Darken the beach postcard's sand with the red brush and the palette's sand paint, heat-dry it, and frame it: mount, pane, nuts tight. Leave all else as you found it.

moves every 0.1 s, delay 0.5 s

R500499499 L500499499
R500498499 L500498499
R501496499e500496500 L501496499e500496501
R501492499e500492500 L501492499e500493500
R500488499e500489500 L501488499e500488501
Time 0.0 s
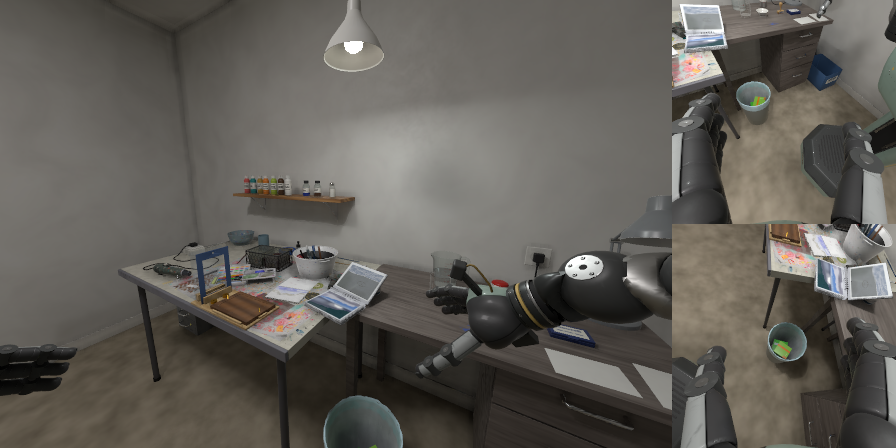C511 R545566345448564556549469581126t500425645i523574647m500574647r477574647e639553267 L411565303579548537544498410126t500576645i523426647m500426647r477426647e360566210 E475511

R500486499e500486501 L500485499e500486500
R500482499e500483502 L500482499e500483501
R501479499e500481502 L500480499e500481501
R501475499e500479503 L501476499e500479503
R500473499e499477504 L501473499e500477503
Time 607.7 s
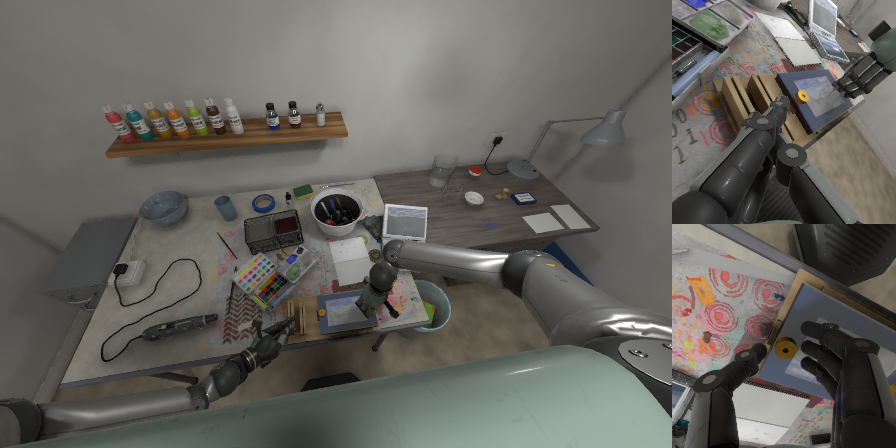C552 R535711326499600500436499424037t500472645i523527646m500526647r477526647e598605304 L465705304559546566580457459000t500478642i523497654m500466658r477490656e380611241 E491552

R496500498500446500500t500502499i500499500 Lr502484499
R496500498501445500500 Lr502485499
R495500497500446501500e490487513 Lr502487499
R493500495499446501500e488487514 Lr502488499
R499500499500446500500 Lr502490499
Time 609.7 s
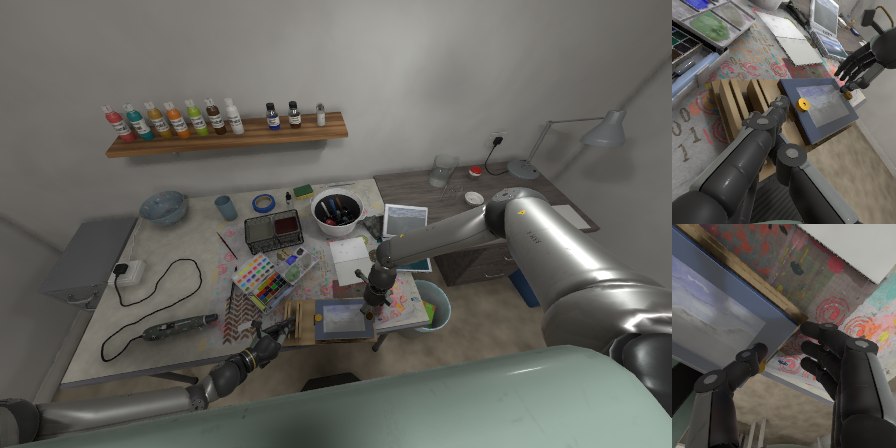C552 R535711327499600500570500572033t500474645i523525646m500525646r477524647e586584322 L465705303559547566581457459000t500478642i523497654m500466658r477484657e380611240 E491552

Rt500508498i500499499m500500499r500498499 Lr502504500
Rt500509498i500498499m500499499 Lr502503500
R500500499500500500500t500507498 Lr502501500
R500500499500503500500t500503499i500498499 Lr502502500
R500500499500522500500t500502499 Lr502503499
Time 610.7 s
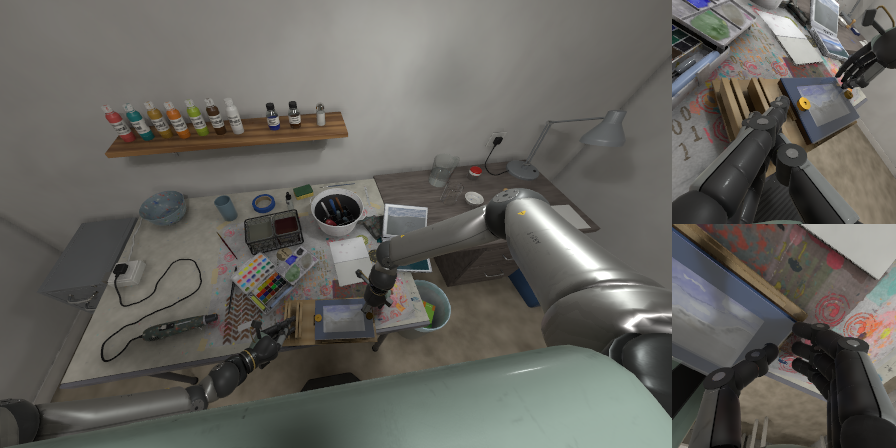C552 R535712326500600500579500561013t500485643i523517646m500516646r477515646e587585321 L464705303559547566581458459000t500478642i523497654m500466658r477486657e381611240 E491552

R500499500500553500500t500501500i500499500m500499500r500500501 Lr502507498
R500500500500554500500t500497502i500501501m500501501r500501501 Lr502507498
R500500499500553500500i500500501 Lr502507498
R497500498500553501500t500496502m500501501 Lr502507498
R493500497500553501500t500497501r500492498 Lr502507498
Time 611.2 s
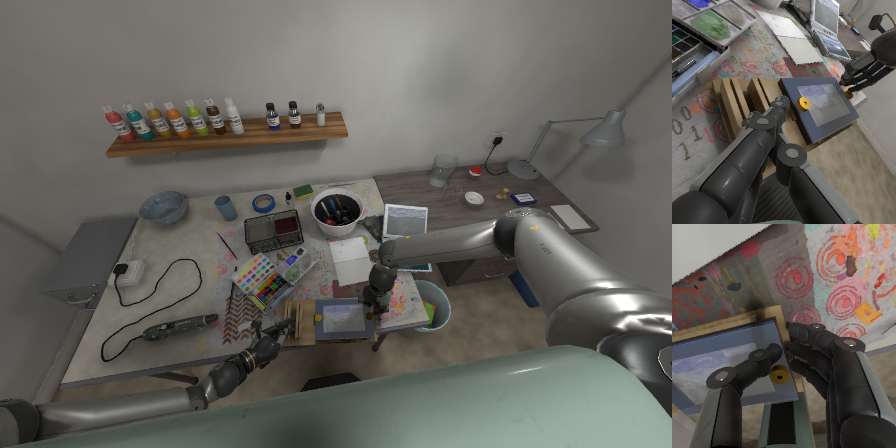C552 R535711326500600500598500478008t500488642i523514646m500514646r477513645e592591316 L464705303558547566581458459000t500478642i523497654m500466658r477488656e380611240 E491552

R490500498500554502500r500488498 Lr502508498
R487500499501555502500r500486497 Lr502508498
R484499501501555502500r500485496 Lr502509498
R480499505502556503500r500485496e496513493 Lr502509498
R485501504502555501500r500495499e496512492 Lr502510498
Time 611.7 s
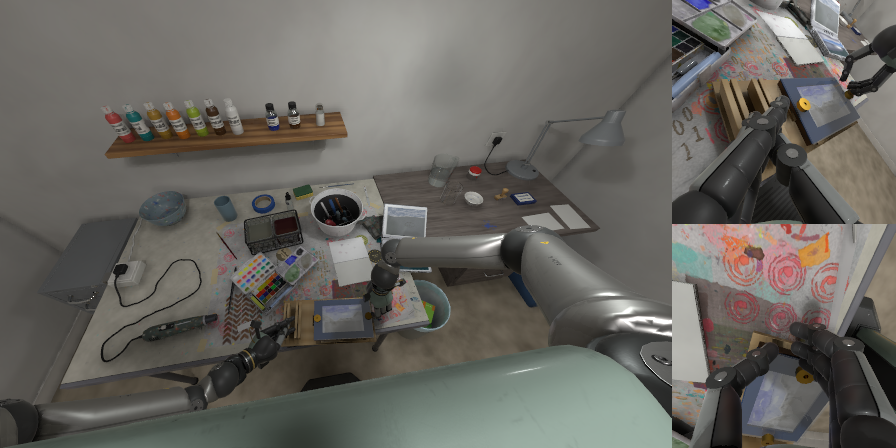C552 R537712326501600500535499406013t500484645i523515647m500515647r477524649e595597311 L463705303558548566581458459000t500478642i523497654m500466658r477490655e380611240 E491552

R497501499501554500500r500503501 Lr502509498
R500500498500554500500m500503501r500506502 Lr502506498
R500500498500554501500i500507502 Lr502505499
R498501499501555501500i500511503 Lr502505499
R497501498501554500500i500515505r500502500 Lr502506498
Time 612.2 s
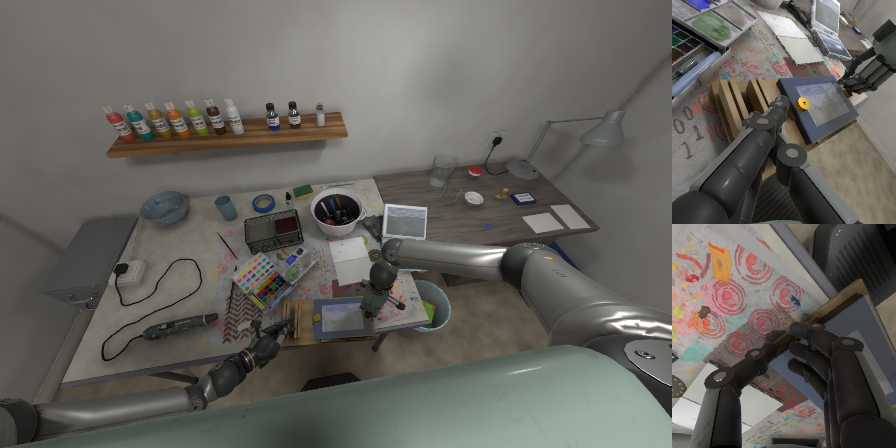C552 R535711326500600499432500426012t500483645i523514647m500513646r477509645e598605304 L464705303558548566581458459000t500478642i523497654m500466658r477492655e381610240 E491552

R496501498500554500500i500517506 Lr502505499
R496501497500554500500i500519506m500499500 Lr502505499
R499501498500553500500i500515504e497511489 Lr502505498
R501501499500553500500i500504501 Lr502507498
R502501499500553500500i500501501 Lr502506498
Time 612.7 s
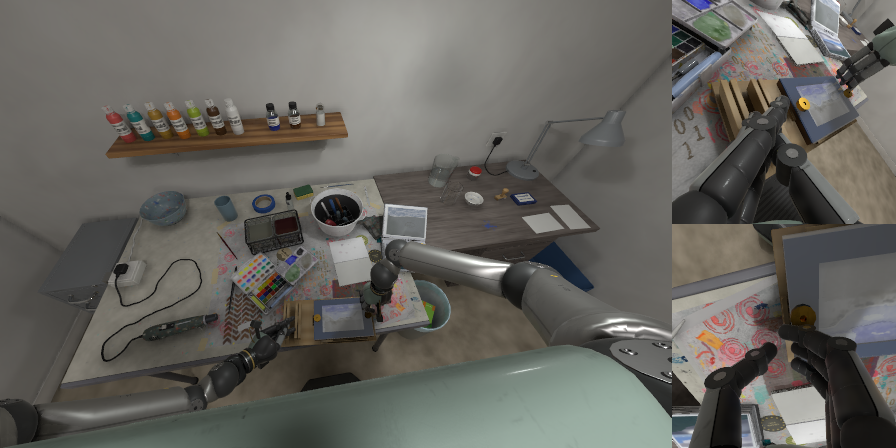C552 R536711327500600500402500518014t500483645i523504642m500515647r477514647e598611297 L463705303558548566581458459000t500478642i523497654m500466658r477492656e380610240 E491552

R501501499500553500500i500500501 Lr502504499
R501501500500549500500i500500501 Lr502503499
R501501500500531500500i500500501m500501500 Lr502503499
R501501499 Lr502502499
Ri500501500 Lr502502499
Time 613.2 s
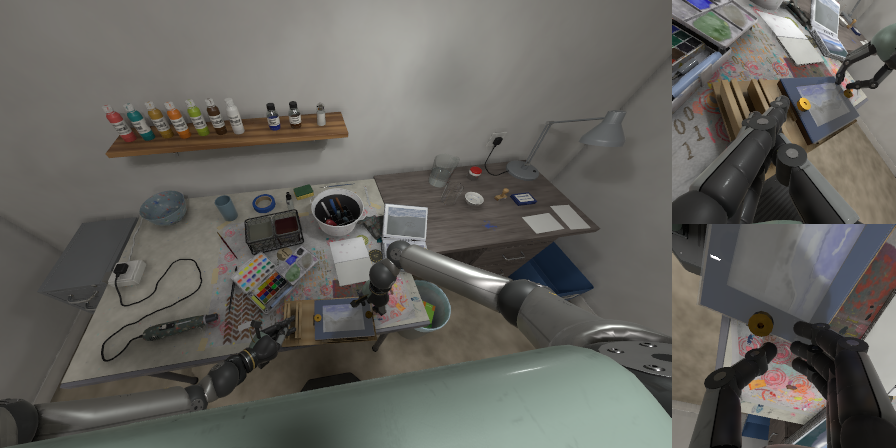C552 R535711326500600500462500593014t500483645i523519647m500515647r477515646e597618290 L464705304558547566581458459000t500478642i523497654m500466658r477493655e380610241 E491552

Lr502502499
Lr502503499
R500499499 Lr502504499
R500496499 Lr502503499
R500494500i500500501 Lr502503500
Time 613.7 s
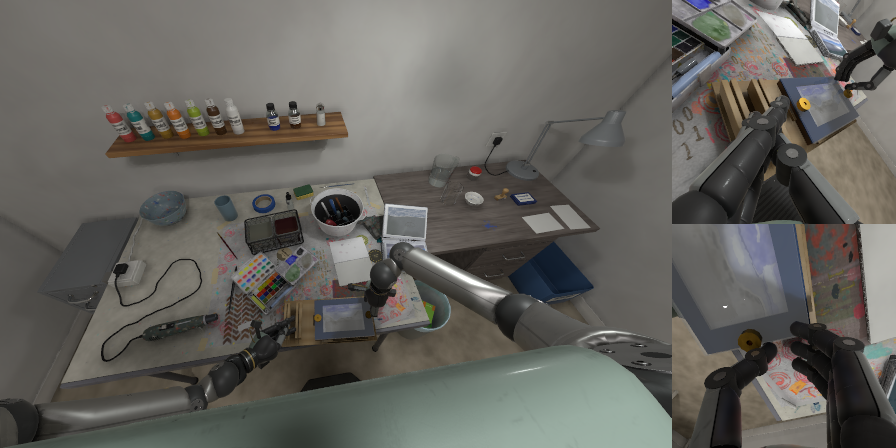C552 R535711326499600500509500600014t500483645i523516647m500515647r477515646e596621286 L464705303558547566581458459000t500478642i523497654m500466658r477492655e380610241 E491552

R500492500i500499500 Lr502504499
R501492500 Lr502503499
R501492500500499500500t500498500i500500499m500501499r500501500 Lr502502499
R501493499500493500500e501495507 Lr502502500
R500494499500485500500i500501500m500502500r500502500e503491511 Lr502503499
R500497498500475500500t500496500i500504500m500504500r500504500e503490512 Lr502502500
R499498497500467500500t500498500i500502500m500502500r500502500 Lr502502500
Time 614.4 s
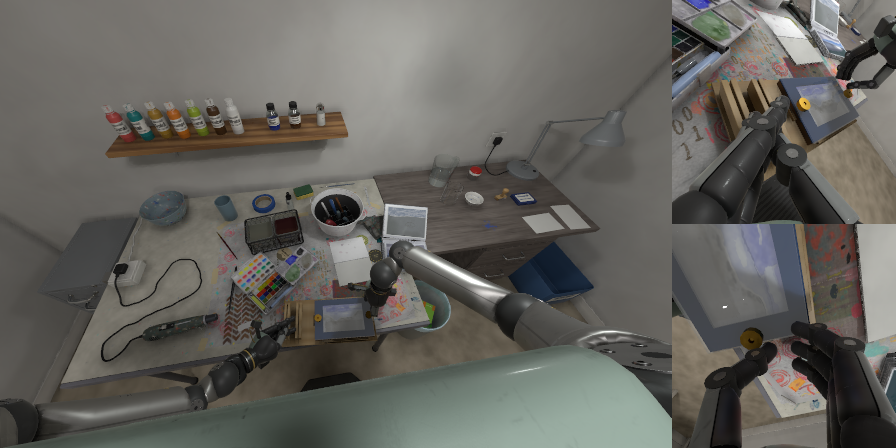C552 R535709326499600500509500600014t500483645i523516647m500515647r477515646e596620286 L464705303558547566581458459000t500478642i523497654m500466658r477492655e380611240 E491552

R499499497500462500500t500495500i500505500m500505500r500505500 Lr502501500
R500500497500459500500t500498500i500502500m500502500r500502500 Lr502501500
R500500498501458500500t500495500i500505500m500505500r500505500 Lr502500500
R499499497500459500500t500498500i500502500m500502500r500502500 Lr502500500
R499499497500459500500t500495500i500505500m500504500r500504500 Lr502502499
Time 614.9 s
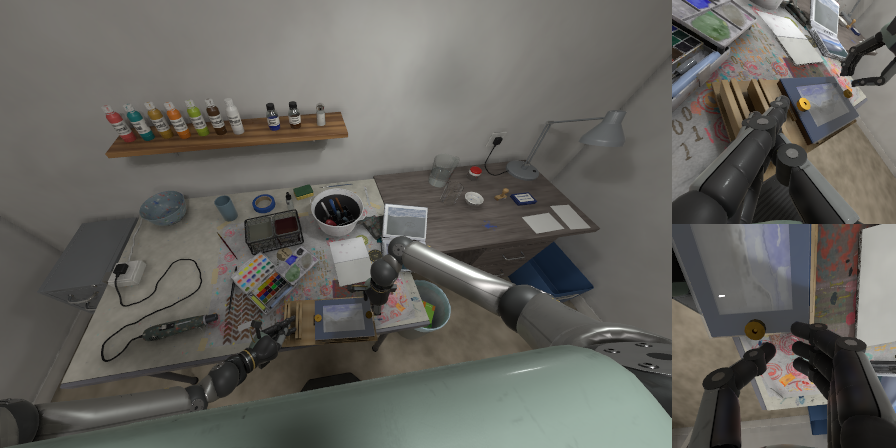C552 R535707325500600500481500598020t500480645i523518647m500518646r477518646e598617290 L464705303558547566581458459000t500478642i523497654m500466658r477492655e380611240 E491552

R499500497500459500500t500498500i500502500m500502500r500501500 Lr502502499
R499500497500458500500t500496500i500504500m500504500r500504500 Lr502499500
R500499497500459500500 Lr502499500
R500499496500459500500 Lr502499500
R499500497500459500500 Lr502499500
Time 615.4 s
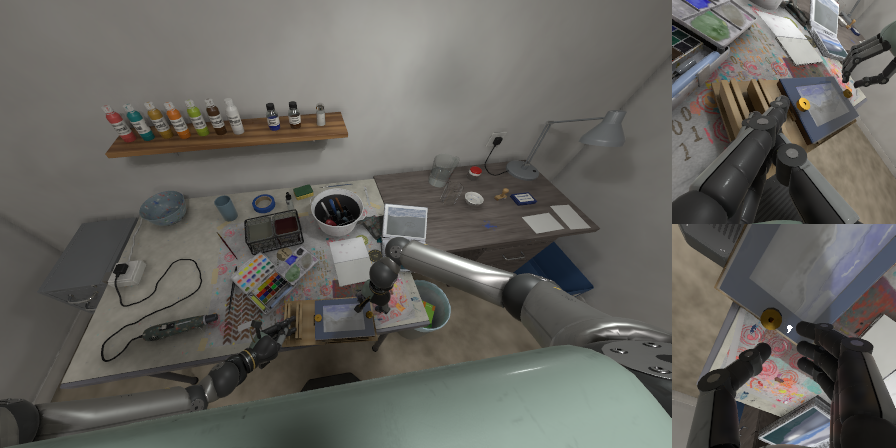C552 R534706324500600500422500563028t500476645i523522647m500522646r477522647e598613294 L464705303559547566581458459000t500478642i523497654m500466658r477492655e380611240 E491552

R499500497500459500500 Lr502499500
R499499497500458500500e500490510 Lr502500500
R500499497500459500500 Lr502500500
R499499497500459501500 Lr502501500
R499500497500459501500 Lr502501500
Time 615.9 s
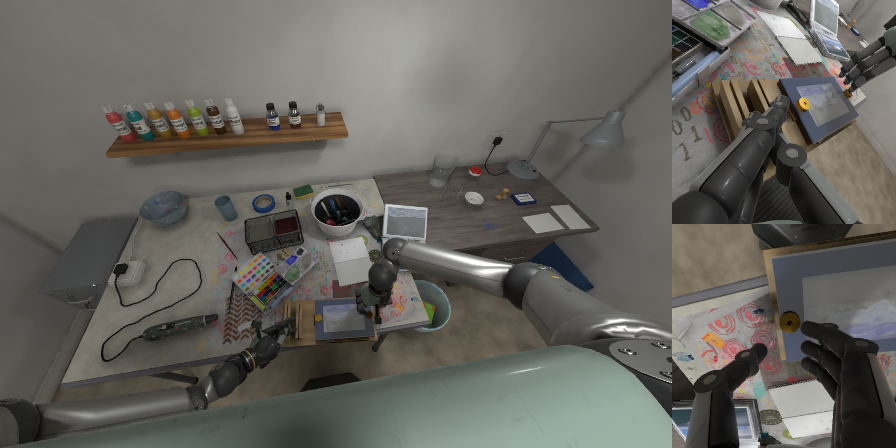C552 R534706323500600500402500483037t500472645i523527647m500527646r477527647e599609299 L464705303559547566581458459000t500478642i523497654m500466658r477492655e380611240 E491552

R499500497501459500500 Lr502500500
R499500497501458500500 Lr502500500
R499499497500458500500 Lr502499500
R500499497500458500500 Lr502499500
R499499497500458500500 Lr502500500
